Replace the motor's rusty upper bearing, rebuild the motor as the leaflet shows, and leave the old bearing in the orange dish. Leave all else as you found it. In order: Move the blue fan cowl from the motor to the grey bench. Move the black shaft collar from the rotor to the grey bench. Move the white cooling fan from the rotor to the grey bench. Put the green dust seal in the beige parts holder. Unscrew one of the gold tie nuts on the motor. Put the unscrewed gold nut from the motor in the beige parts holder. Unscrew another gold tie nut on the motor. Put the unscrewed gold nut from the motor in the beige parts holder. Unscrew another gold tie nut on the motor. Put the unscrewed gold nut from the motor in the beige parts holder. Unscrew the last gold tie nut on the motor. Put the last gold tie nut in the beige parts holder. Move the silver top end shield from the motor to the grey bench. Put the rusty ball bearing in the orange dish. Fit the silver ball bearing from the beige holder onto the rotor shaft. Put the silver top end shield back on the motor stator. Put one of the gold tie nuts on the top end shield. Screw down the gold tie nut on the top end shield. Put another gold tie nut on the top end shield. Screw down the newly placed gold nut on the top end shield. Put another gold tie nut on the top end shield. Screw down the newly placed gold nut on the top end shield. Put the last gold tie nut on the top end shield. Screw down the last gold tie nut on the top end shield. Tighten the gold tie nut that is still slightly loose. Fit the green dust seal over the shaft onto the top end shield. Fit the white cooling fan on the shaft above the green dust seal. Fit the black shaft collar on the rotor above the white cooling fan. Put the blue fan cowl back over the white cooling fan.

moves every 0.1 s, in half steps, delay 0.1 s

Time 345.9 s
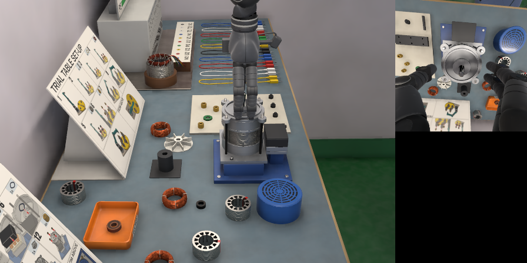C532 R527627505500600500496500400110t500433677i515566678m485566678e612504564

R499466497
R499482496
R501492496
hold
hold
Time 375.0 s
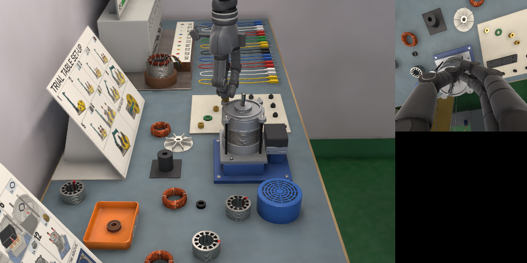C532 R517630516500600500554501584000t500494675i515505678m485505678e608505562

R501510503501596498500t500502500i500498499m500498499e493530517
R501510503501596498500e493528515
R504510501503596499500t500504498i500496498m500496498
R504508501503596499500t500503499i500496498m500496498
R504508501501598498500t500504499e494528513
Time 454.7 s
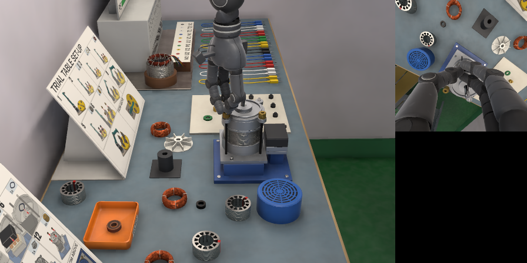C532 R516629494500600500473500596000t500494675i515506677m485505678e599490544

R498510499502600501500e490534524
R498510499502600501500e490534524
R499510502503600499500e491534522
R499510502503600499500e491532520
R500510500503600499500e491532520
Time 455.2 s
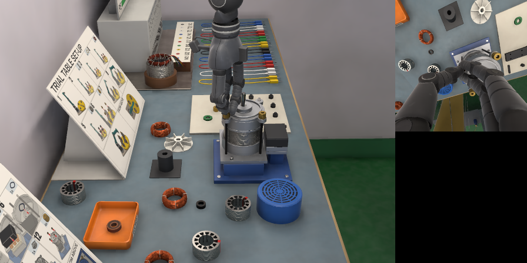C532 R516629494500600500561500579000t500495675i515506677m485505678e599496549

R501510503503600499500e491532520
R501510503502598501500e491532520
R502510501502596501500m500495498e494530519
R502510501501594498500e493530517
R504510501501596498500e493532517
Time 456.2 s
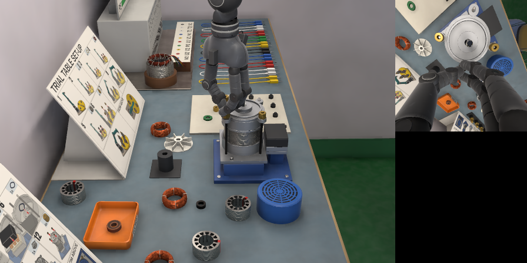C532 R515630496500600500561500421000t500496674i515506677m485506678e598508558

R503510497501596498500e494532517
R503510497500594500500e495530515
R503510497500596500500e497530516
R503510497500596500500e495532515
R501510496500594500500e497530516
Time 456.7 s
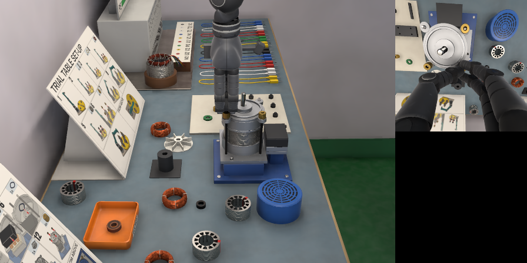C532 R516630496500600500475500403000t500496674i515506677m485505678e598513561

R501510496500596500500e496530513
R499510496500596500500e496530513
R499510496500596500500e496528513
R499510496500598500500e496528513
R499510496500598500500e498528514
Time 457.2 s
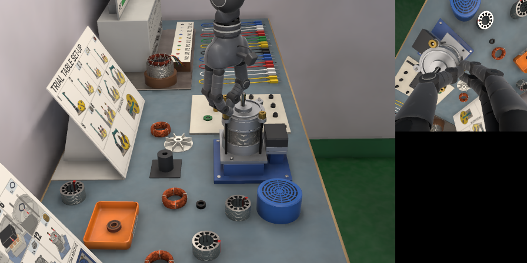C532 R517630495500600500409500458000t500495675i515506677m485505678e596518563

R499510496500596500500e498528512
R499510496499596502500e498528512
R499510496501576503500
R499510497502538501500
R499510497500510500500
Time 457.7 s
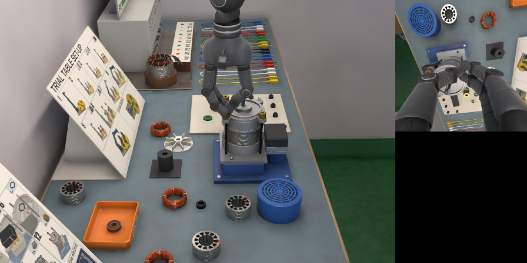C532 R517630495500600500406500534000t500495675i515506677m485505677e595521564

hold
hold
R498498499499496502500e506494500
R498490499499484502500e511472493
R501488498501458503500m500495498e513462487
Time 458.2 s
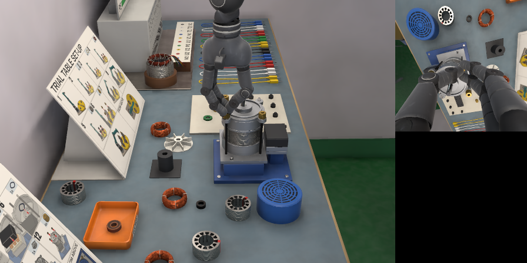C532 R516629495500600499405501532000t500493676i515506677m485505677e597518563

R503490499501430503500e509470490
R502492501500416500500t500501500i500501501m500499500e506482494
R502496501500410500500m500501500e504486495
R500498500500408500500t500499500i500501500
R501498498500410500500t500499500e502488494
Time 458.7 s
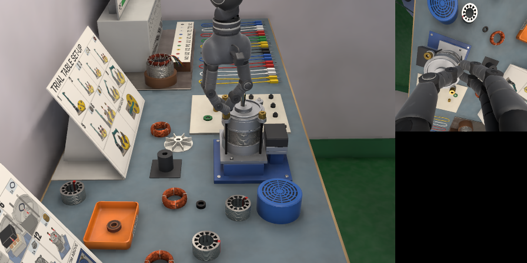C532 R516628495500600500408500462000t500494676i515507678m485506678e598512560

R501498498500408500500
R501496498500408500500t500501500i500499500m500498499e502486492
R501496498500408500500
R501498498500412500500
R499498497500414500500m500499500
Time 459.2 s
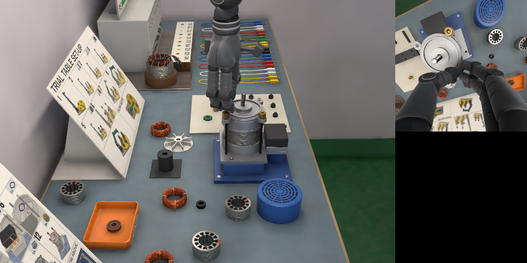C532 R516628496500600500471500404000t500494676i515507678m485506678e599507558

R499498497500412500500
R499498496500408500500
R501498496500404500500t500499500e501488492
R501498496500404500500t500499500
R499496496498406499500t500500501e502482488
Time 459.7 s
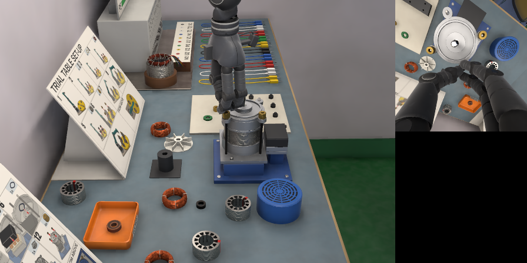C532 R516628496500600500556500417000t500493676i515507678m485506678e599504555

R499496496498404499500t500501500
R501498496499404502500e502482488
R501498496499404502500t500499500i500501500m500500499
R501496496500404500500t500499500i500500499e500480485
R501498496500402500500t500500499i500499500
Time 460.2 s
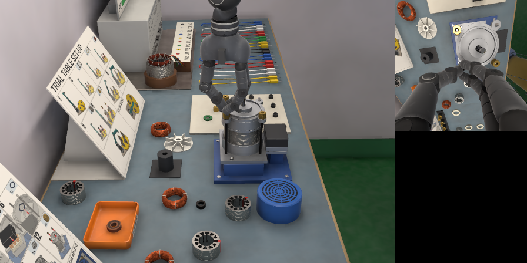C532 R515628495500600500600500495000t500493676i515507678m485506678e599497550

R502498494500404500500t500501500m500498500e500482485
R502496494499404502500t500502500i500498500
R501496496499404502500t500501500e504478482
R503498497500402500500t500499500i500500499m500499500
R503496497500404500500i500501500m500500499
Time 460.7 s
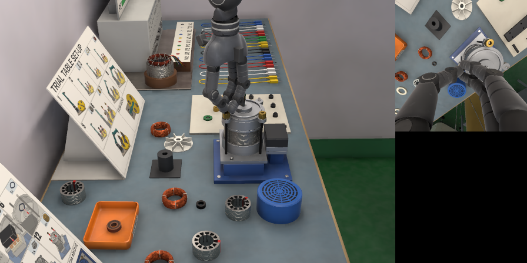C532 R516628495500600500564500577000t500494676i515507678m485506678e600491545

R503498497498404499500i500500499e501482484
R504498499500404500500t500501500i500499500m500499499
R503496497500402500500t500502500
R503498497498402499500i500498500e500480479
R503498499500404500500t500501500i500499500
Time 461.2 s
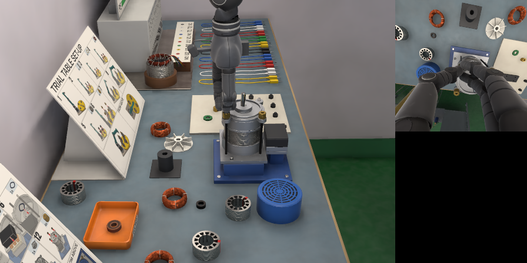C532 R516628495500600500477500597000t500494676i515507678m485506678e600484539

R503496499499404502500t500499500m500499500
R503502497500428500500
R501510496500470500500e491514508
R501514498500502500500t500501500e490534530
R500510500500520500500e491536533
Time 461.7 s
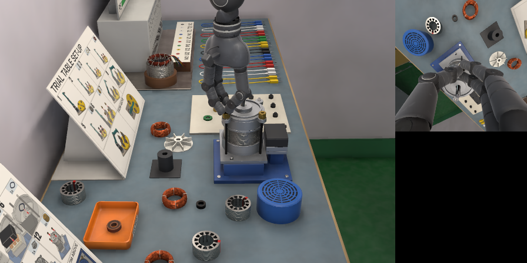C532 R516629495500600500426500567000t500493676i515507678m485506678e600484538

R500512500500544500500t500503499i500498499m500497499e491532527
R499512497500574500500t500504498i500496498m500496498e490532524
R497512497502590501500e490532524
R498510499502596501500t500505498i500496498m500495498e490534524
R497510501502600501500t500506498i500495498m500495498e492534525
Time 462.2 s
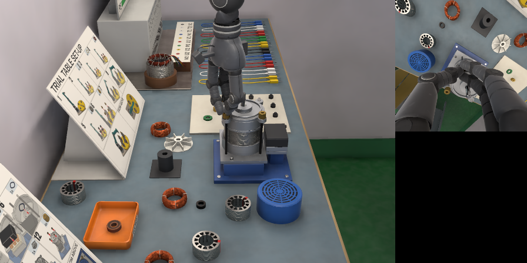C532 R516630494500600500476500597000t500494675i515506677m485505677e599490544

R499510502502600501500e491532522
R499510502503596499500e491532522
R499510502503598499500e491532522
R501510503503600499500e491532520
R501510503503598499500e491530520
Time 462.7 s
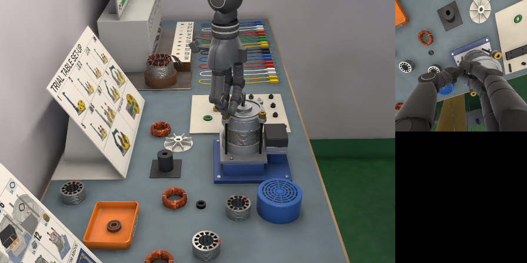C532 R515630494500600500563500577000t500494675i515505677m485505677e598497550

R501510503503596499500e492530518
R502510501503596499500e494530519
R504508501503596499500t500505499e494530519
R504510501503596499500e494530519
R504510501501596498500e494530517
